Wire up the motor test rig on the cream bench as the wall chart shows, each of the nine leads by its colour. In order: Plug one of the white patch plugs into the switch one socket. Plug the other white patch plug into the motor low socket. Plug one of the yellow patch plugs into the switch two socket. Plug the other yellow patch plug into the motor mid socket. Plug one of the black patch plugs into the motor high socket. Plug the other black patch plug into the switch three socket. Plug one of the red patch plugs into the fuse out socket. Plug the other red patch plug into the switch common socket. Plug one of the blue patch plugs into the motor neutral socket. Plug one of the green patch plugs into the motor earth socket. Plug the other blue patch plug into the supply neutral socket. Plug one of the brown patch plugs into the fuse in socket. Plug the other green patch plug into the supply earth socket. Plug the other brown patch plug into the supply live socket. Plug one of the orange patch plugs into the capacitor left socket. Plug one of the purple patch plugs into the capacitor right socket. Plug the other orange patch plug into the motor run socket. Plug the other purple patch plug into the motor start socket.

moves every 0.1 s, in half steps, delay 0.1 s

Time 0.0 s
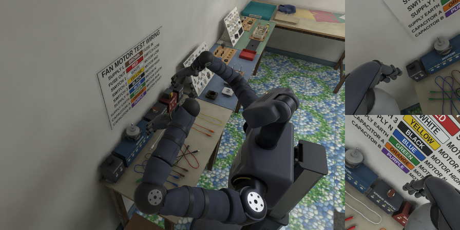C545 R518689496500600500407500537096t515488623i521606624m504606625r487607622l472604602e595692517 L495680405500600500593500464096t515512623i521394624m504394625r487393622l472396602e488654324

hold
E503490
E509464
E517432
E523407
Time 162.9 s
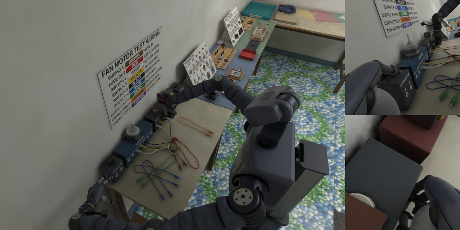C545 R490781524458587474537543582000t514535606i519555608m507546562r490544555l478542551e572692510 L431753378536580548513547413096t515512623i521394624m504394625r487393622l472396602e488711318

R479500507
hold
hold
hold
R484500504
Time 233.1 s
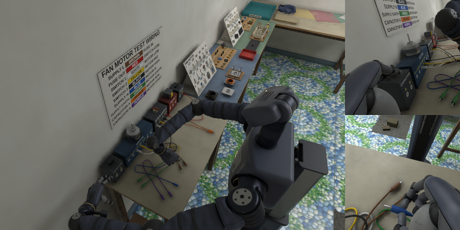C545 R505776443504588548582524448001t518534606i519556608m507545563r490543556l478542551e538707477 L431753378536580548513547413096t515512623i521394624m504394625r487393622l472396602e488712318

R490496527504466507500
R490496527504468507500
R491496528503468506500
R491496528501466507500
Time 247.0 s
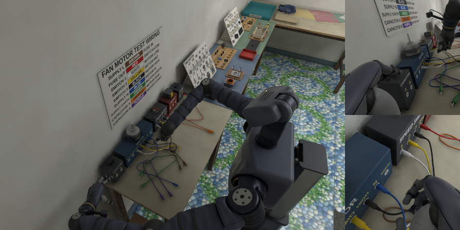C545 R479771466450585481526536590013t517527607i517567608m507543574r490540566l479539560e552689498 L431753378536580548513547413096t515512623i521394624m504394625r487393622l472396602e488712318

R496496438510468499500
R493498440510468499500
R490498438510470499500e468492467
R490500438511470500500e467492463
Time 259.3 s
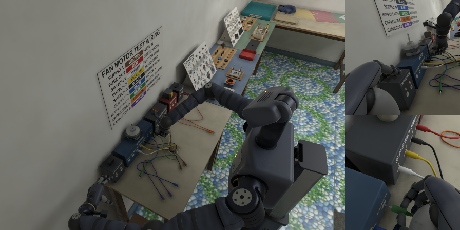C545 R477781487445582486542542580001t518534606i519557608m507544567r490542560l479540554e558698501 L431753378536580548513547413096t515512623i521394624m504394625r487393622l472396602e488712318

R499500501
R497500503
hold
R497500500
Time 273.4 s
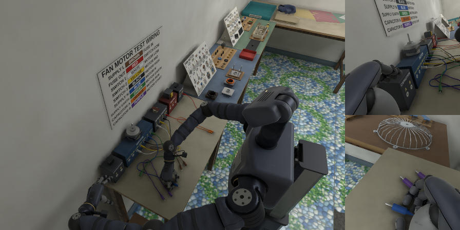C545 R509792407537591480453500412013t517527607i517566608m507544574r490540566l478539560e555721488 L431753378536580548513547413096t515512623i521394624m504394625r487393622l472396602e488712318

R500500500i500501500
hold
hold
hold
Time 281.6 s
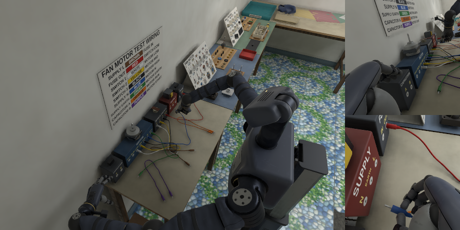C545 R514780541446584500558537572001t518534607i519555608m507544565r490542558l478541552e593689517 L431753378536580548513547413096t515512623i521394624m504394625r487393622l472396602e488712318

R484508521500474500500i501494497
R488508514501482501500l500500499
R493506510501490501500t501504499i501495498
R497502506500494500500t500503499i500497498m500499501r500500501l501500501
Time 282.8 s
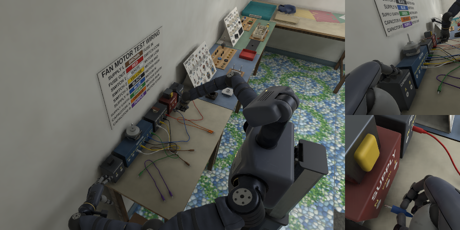C545 R510782546448585489544538581001t518534607i519556608m507544566r490542559l478540554e591690516 L431753378536580548513547413096t515512623i521394624m504394625r487393622l472396602e488712318

R496496498
R499498499499500499500
hold
hold
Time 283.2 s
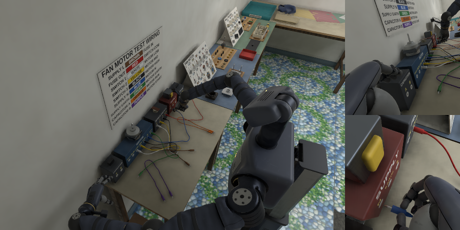C545 R510781545449585488545538581001t518534607i519556608m507544567r490542559l478540554e590689516 L431753378536580548513547413096t515512623i521394624m504394625r487393622l472396602e488712318

hold
R499500501
hold
R499502501
R497502503
R497500503
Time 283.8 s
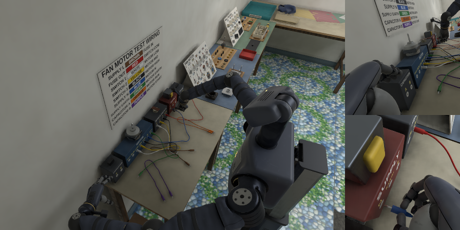C545 R509781546449585488545538581001t518534607i519556608m507544567r490542559l478540554e589690516 L431753378536580548513547413096t515512623i521394624m504394625r487393622l472396602e488712318

hold
R499498501
R497498503
R496498501
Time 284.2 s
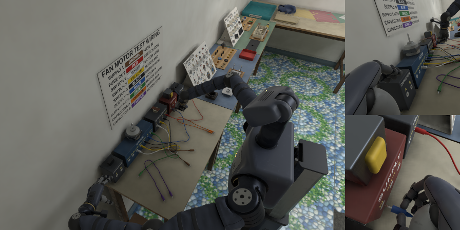C545 R509781546449585488545538581001t518534607i519556608m507544567r490542559l478540554e589690516 L431753378536580548513547413096t515512623i521394624m504394625r487393622l472396602e488712318

R496500501
R497500503
R497500503
hold
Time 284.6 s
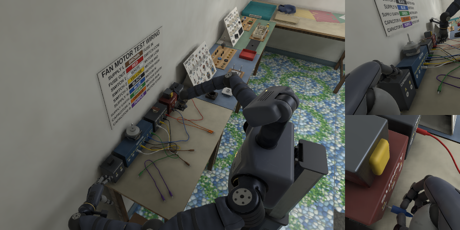C545 R508781547450585488545538581001t518534607i519556608m507544567r490542559l478540554e588690516 L431753378536580548513547413096t515512623i521394624m504394625r487393622l472396602e488712318

R497500500
R496498501
hold
R497498503
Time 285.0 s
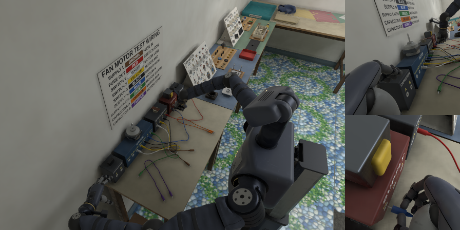C545 R507781547450585488545538581001t517534607i519556608m507544567r490542559l478540554e588690516 L431753378536580548513547413096t515512623i521394624m504394625r487393622l472396602e488712318

R496498501t502504498
R496500501i500496498m500500499
Rt502505498i500495498r500500499l501501499
Rm500500497r499501498
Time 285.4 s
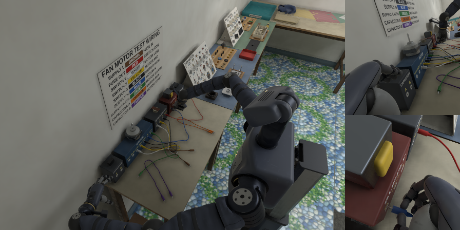C545 R507781547449585488545538581001t518534606i519556608m507544567r490542559l478540554e587690516 L431753378536580548513547413096t515512623i521394624m504394625r487393622l472396602e488712318

Rt501506497i501494497l500501498
R500500500m500501498r500501498
Rm500501498l500501498
Rr500500498
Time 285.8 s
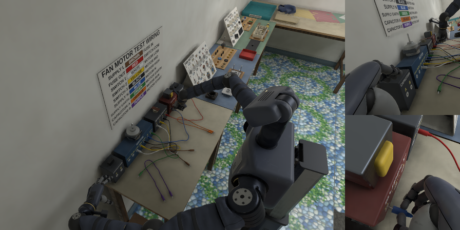C545 R507781547449585488545538581001t518534606i519555608m507544564r490543558l478541552e587690516 L431753378536580548513547413096t515512623i521394624m504394625r487393622l472396602e488712318

hold
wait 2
Rt502508496i502492495m500500501r500500501
R497500500t502510495i502490494
R496498501t502511495i502489494
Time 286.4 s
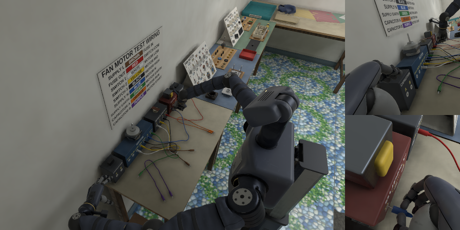C545 R507781547449585488545538581001t518534606i519555608m507545563r490543556l478542551e587690516 L431753378536580548513547413096t515512623i521394624m504394625r487393622l472396602e488712318

Rt502514493i503487492m500500499r500500499
R496498501t502516491i503485490
R496498501t502518490i504484489
R496498501t502520488i504482487
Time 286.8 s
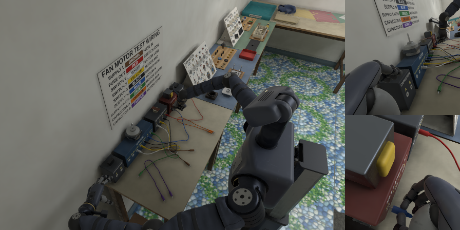C545 R507781547449585488545538581001t518534606i519555608m507545563r490543556l478542551e587690515 L431753378536580548513547413096t515512623i521394624m504394625r487393622l472396602e488712318

R494498503t503522486i505480485
R493498504r500501500
R490500504
R489500505
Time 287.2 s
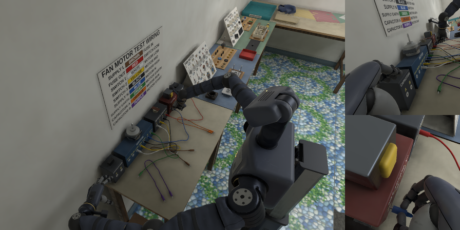C545 R506781548450586488545538581000t518535606i519555609m507545563r490543556l478542551e586690515 L431753378536580548513547413096t515512623i521394624m504394625r487393622l472396602e488712318

R489498505
R487498507
R484498507
R484498507
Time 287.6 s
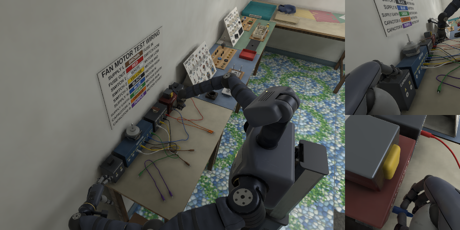C545 R505780548450586488545538581000t517535606i519555609m507545563r490543556l478542551e585691515 L431753378536580548513547413096t515512623i521394624m504394625r487393622l472396602e488712318

R487500507
R484498507
R483498508
R480498511
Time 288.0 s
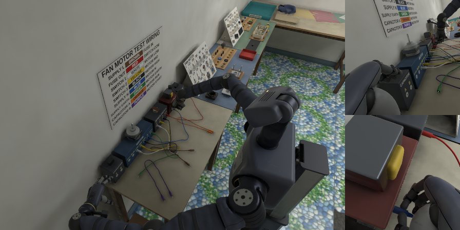C545 R504781548450586488545538581000t516535606i518556609m507545563r490543556l478542551e584691515 L431753378536580548513547413096t515512623i521394624m504394625r487393622l472396602e488712318

R479498509
R479498509
Rt506521487
hold
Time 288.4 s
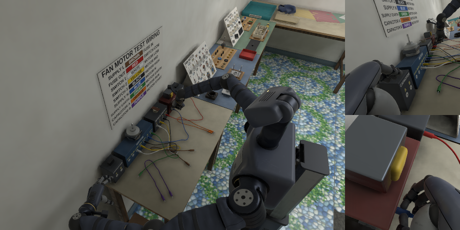C545 R504781549450586488545538581000t514536606i518556609m507545563r490543556l478542551e583691514 L431753378536580548513547413096t515512623i521394624m504394625r487393622l472396602e488712318

hold
R487498507
R490498504
R494498503
R496498501
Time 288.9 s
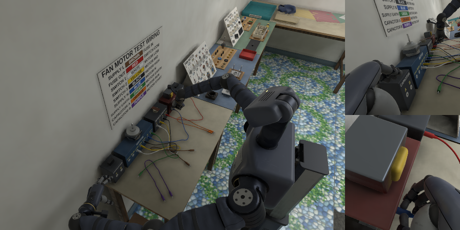C545 R503781549450586488545538581000t514536606i518556609m507545563r490543556l478542551e583691514 L431753378536580548513547413096t515512623i521394624m504394625r487393622l472396602e488712318

R499500499
R502500496
R504500496
R507498496t505519488i505481485
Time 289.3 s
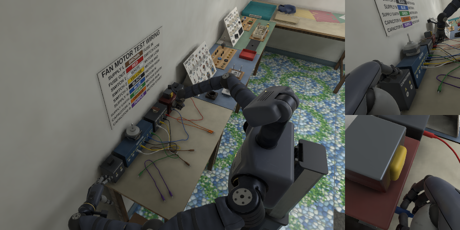C545 R504781549449585488545538581000t515536606i518556609m507545563r490543556l478542551e584691515 L431753378536580548514547413096t515512623i521394624m504394625r487393622l472396602e488712318

R507498496i505480485 L500500500
Rt504520487i505480484
hold
hold
R501498499
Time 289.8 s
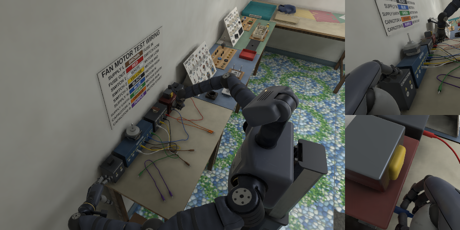C545 R504781548449585488545538581000t516536606i518556609m507545563r490543556l478542551e585691515 L430753378536580548514547413096t515512623i521394624m504394625r487393622l472396602e488712318

hold
hold
hold
R501498499
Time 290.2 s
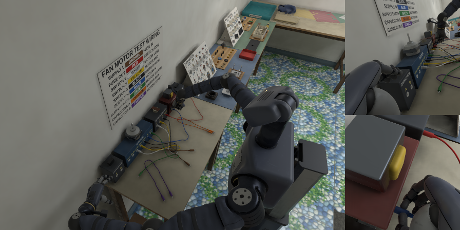C545 R504781549450585488545538581000t516536606i518556609m507545563r490543556l478542551e585691515 L431753379536580548513547413096t515512623i521394624m504394625r487393622l472396602e488712318

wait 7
Rt502517490i504483488
Rt501507497i502493496
Rt500499500i500501500
Rt500498500i499502500
Rt500496500i499503500
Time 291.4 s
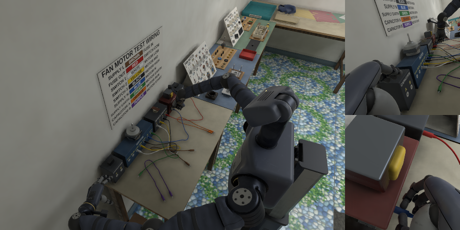C545 R504780548450585488545538581001t515535606i519557610m507545563r490543556l478542551e585691515 L431753378536580548513547413096t515512623i521394624m504394625r487393622l472396602e488712318

R500500500t500495501i499504499
Rt501492501i499511498m500499505r500500503l500499501
Rt501495500i499508498m500498507r500498506l501498505
Rt501498499m499499508r500496505l500498504
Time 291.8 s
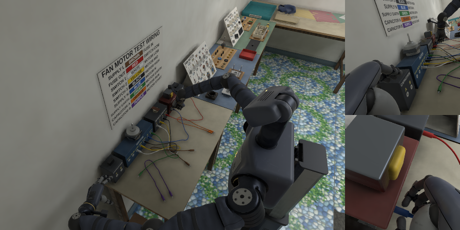C545 R504780548449585488545538581011t516528607i517565608m507544565r490543558l478541551e585691515 L431753378536580548513547413096t515512623i521394624m504394625r487393622l472396602e488712318

Rt501500499m499500506r500498505l500498506
Rm500500504r500500503l500499504
Ri500499500m500500503r500501503l501500504
Rr500500502
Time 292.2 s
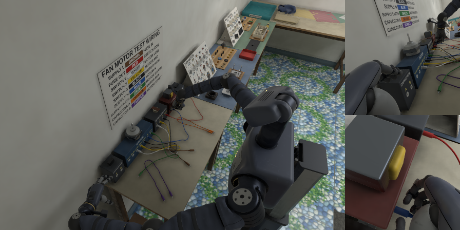C545 R504780548449585488545538581013t517527606i517567607m506543573r490541564l478539558e585691515 L431753378536580548513547413096t515512623i521394624m504394625r487393622l472396602e488712318

Rl500500501
Rr500499501
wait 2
R514484500503500503500
R533466499504500507500
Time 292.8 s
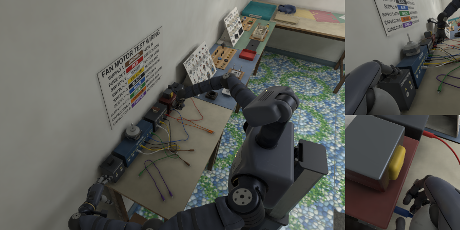C545 R504780548449585488544538581013t517527606i517567607m506543574r490540566l478539559e585691515 L431753378536580548513547413096t515512623i521394624m504394625r487393622l472396602e488712318

R551454493504504504500 L503498500
R560454481504512502500
R547468471504520499500
R529484467506528494500
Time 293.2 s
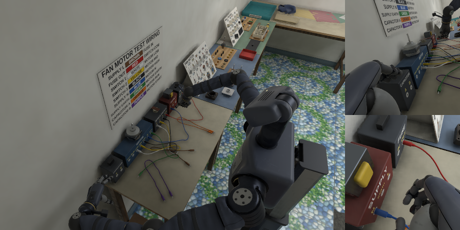C545 R515771546446584495549536580013t517527606i517567607m506543574r490540566l478539559e598686518 L431753379536580548513547413096t515512623i521394624m504394625r487393622l472396602e488712318

R516492468507532493500
R509494469507534493500
R509494469507534493500
R508496470506534494500
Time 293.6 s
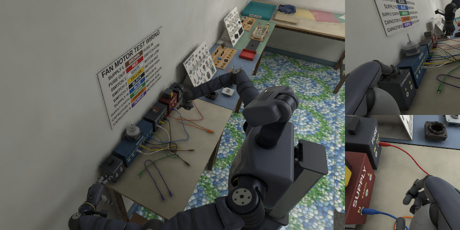C545 R519769540451586512568529567013t517527606i517567607m506543574r490540566l478539559e597685518 L431753378536580548513547413096t515512623i521394624m504394625r487393622l472396602e488712318

R505498470504534493500
R503500472503534492500e453498492
R502500473503532492500
R503498472504532493500
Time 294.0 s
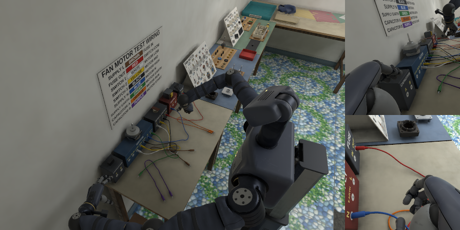C545 R521768534460588526584523548013t517527606i517567607m506543574r490540566l478539559e589686516 L431753378536580548514547413096t515512623i521394624m504394625r487393622l472396602e488712318

R505498470503534492500
R502498470503534492500
R501500472502534493500
R502500470500534494500
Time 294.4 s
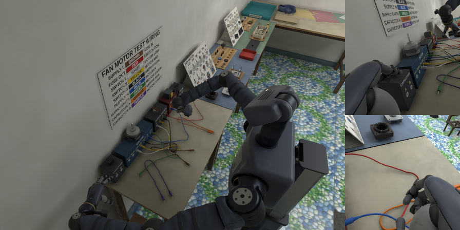C545 R522768528474589537595517526013t517527606i517567607m506543574r490540566l478539559e580687514 L431753378536580548513547413096t515512623i521394624m504394625r487393622l472396602e488711319

R503500469500534494500
R505500468500534494500
R504500466500534494500
R504500466500534494500
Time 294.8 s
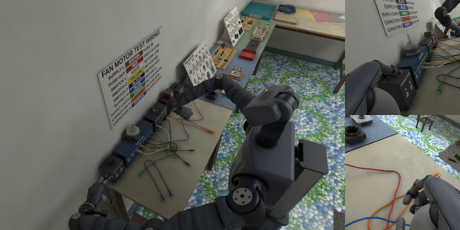C545 R524768522488590542599513500013t517527606i517567607m506543574r490540566l478539559e573689511 L431753378536580548513547413096t515512623i521394624m504394625r487393622l472396602e488711319

R504502466499534496500
R501502466500534497500
R501502466499534496500
R501502463499534496500e478506488
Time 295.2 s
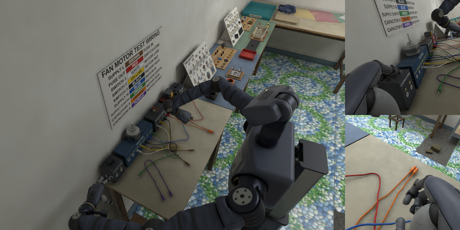C545 R524768514502590544596510474013t517527606i517567607m506543574r490540566l478539559e568692508 L431753378536580548513547413096t515512623i521394624m504394625r487393622l472396602e488711319

R501502463497534497500e479496490
R501500463497534497500e483494491
R501500463497534497500e487500493
R498504463497534497500
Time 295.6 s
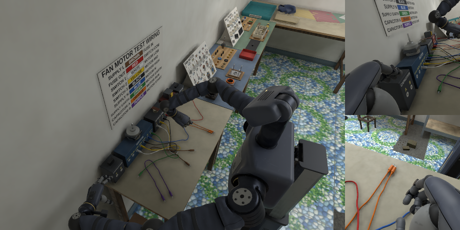C545 R525769506516590540586507450013t517527606i517567607m506543574r490540566l478539559e564692506 L431753378536580548513547413096t515512623i521394624m504394625r487393622l472396602e488712318

R499504465497534497500
R499502462497534497500
R499502462499534499500
R499504462499534499500
